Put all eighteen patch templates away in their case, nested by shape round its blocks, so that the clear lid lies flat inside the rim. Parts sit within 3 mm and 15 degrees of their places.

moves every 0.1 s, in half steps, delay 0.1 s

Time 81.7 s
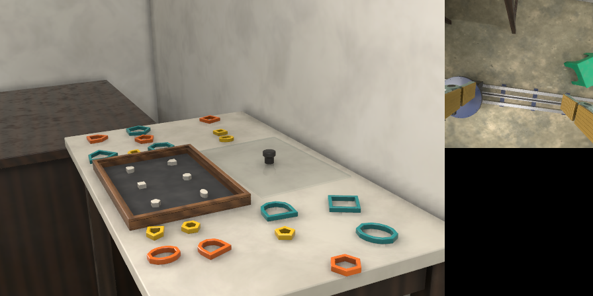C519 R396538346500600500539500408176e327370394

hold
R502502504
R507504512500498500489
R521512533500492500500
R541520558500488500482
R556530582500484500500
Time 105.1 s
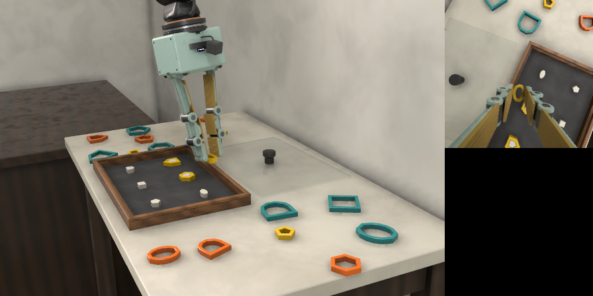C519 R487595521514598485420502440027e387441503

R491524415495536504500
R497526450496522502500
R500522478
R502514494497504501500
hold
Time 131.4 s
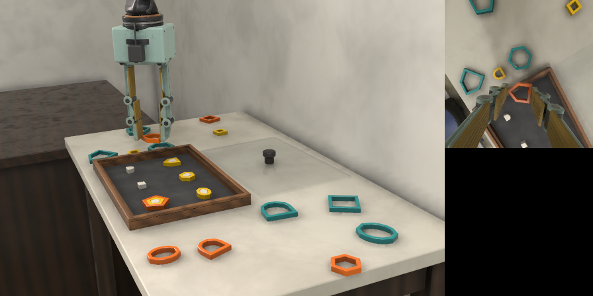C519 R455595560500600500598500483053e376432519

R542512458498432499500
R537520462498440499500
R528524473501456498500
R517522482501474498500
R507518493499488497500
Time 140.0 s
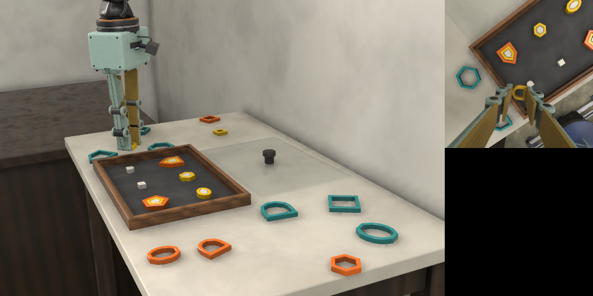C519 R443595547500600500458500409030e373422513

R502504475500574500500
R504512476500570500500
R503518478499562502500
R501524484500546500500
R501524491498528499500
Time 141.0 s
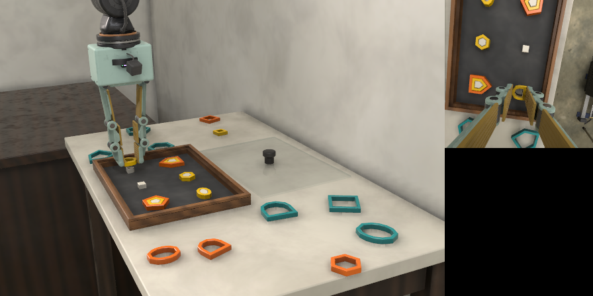C519 R444601540500600499408500460030e377425510

hold
R500504500
R498506499499502502500
R500510500
R500512500500500500500
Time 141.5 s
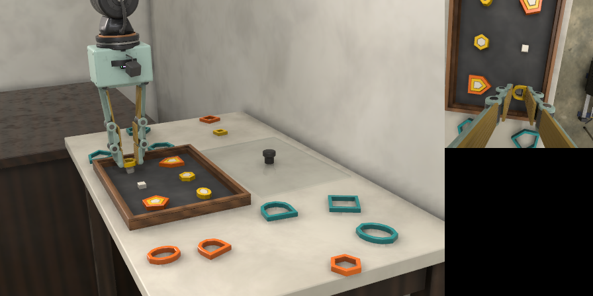C519 R443602540500600500408500461030e377425510

R500512500
R500510500
R500510500
R500510500
R500508500
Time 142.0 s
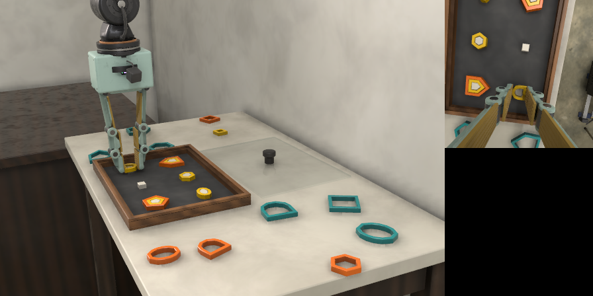C519 R444605540500600500408500461030e378427510

hold
hold
hold
R500500500500500500514
R500502500500500500507
hold
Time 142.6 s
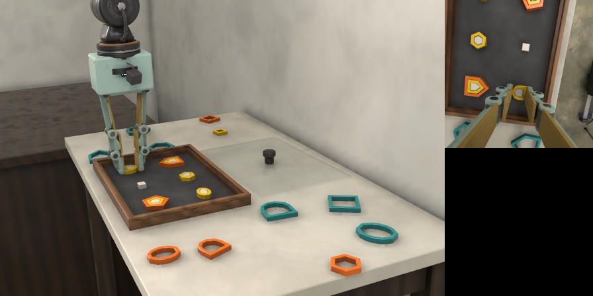C519 R444606540500600500408500461030e378428510

hold
hold
hold
R500498500
R500486500
R499472502
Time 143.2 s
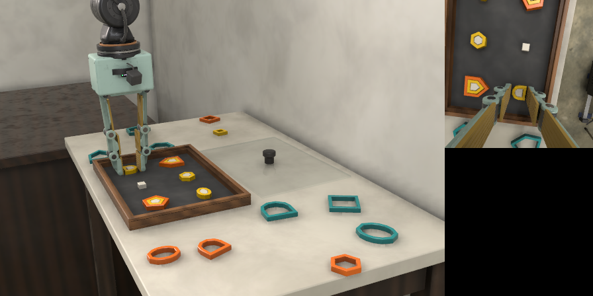C519 R444606540500600500408500461037e378428510

R499456509500500500505
R498452521500500500513
R494462549
R493476579499502502522
R492490607
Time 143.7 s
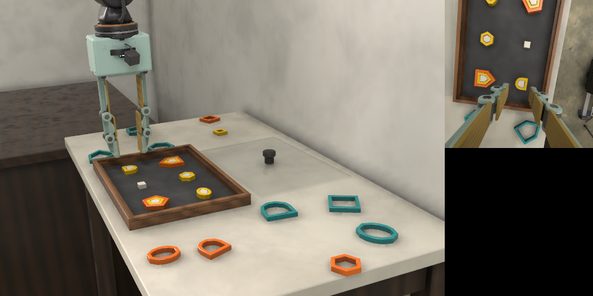C519 R443596546501600500408501461050e374422512

R490498620500502500516
R488502627
R488502627503500499504
R488502627503500499500
R489506625
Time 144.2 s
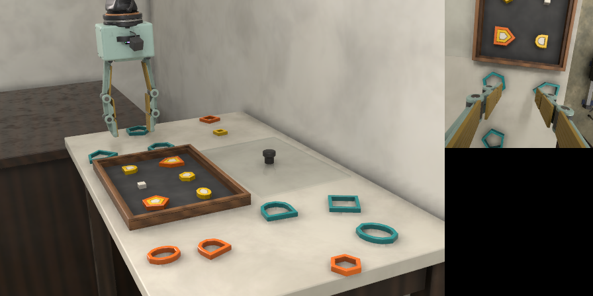C519 R441595574500600499407499463077e368430530

R490512628503502499500
R489518625
R490522613
R492524593
R495520562505500496500
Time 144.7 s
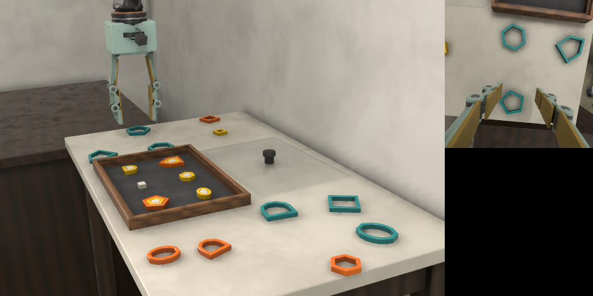C519 R438598611498600498407498464077e364448549

R498514532
R502506511
hold
R501500498
hold
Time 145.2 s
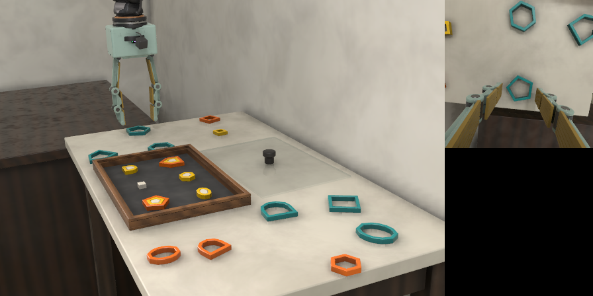C519 R437601620500600499407500464077e362454553

R500502500
R500510500
R500518500
R500524500
R500524500
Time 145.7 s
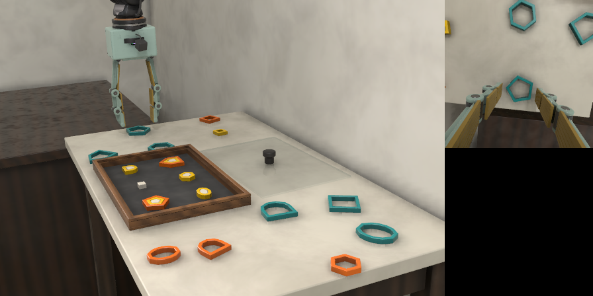C519 R437602620500600500407500464077e362455553

R500520500
R500518500
hold
R500506500
hold
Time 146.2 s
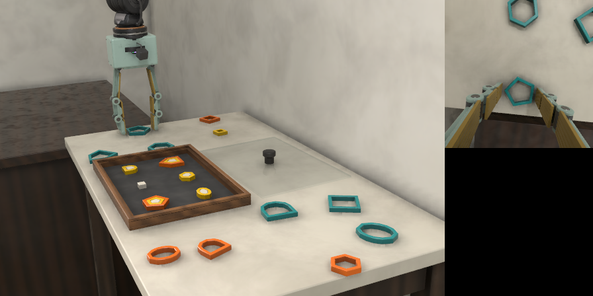C519 R437608620500600500407500464077e363459554

R500502500500500500476
hold
hold
hold
hold
